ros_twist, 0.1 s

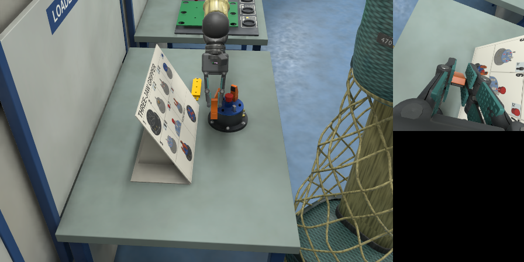R 532 -311 203, 32 43 -84, 80 -60 0, 20. Base. Camera 1175 522 944, -44 -64 -63, -82 57 0

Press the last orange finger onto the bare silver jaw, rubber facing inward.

twist: {linear: {x: -0.102, y: -0.090, z: -0.022}, angular: {x: 0.04, y: 0.03, z: 0.56}}
gripper: {position: 0.000}
cmd_vel: {linear: {x: 0.000, y: 0.000}, angular: {z: 0.00}}
